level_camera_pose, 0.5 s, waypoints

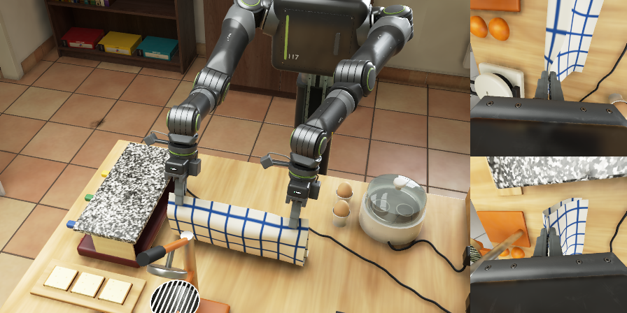R -148 943 924, -9 95 -31, 25 33 91, 3. L 130 943 845, -12 95 -30, 25 32 91, 3. Camera 2025, -1 66 75, 100 1 0
R463736481491595469525533591003 L532736461488595470525532591003

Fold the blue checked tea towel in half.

R462731477488589457524545586000 L532731458482589459522544587000
